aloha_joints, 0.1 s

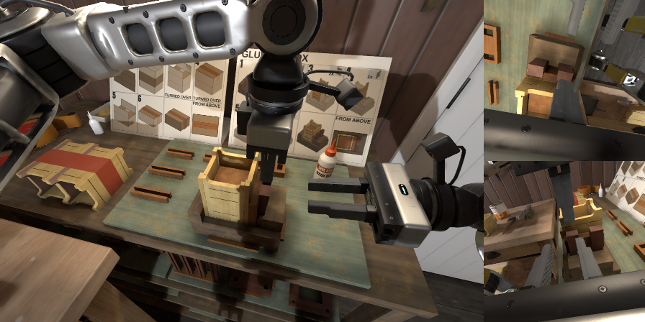R joints 16 33 -15 125 103 -68 133, 344 -42 175, 0 98 -18, 100 0 1, 33. L joints 100 23 -82 109 103 -98 -2, 358 38 191, 0 0 -100, -100 -1 0, 0. Torso joints 428. Base. Head 14 42. Camera 121 20 428, 72 18 -67, 24 -97 0
[1.752, 0.403, -1.432, 1.902, 1.802, -1.713, -0.035, 0.00, 0.272, 0.572, -0.256, 2.174, 1.801, -1.190, 2.325, 0.30, 0.428, 0.000, 0.000, 0.000, 0.244, 0.732]

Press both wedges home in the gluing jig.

[1.748, 0.424, -1.431, 1.893, 1.796, -1.719, -0.064, 0.00, 0.272, 0.572, -0.256, 2.174, 1.801, -1.190, 2.325, 0.30, 0.428, 0.000, 0.000, 0.000, 0.244, 0.732]
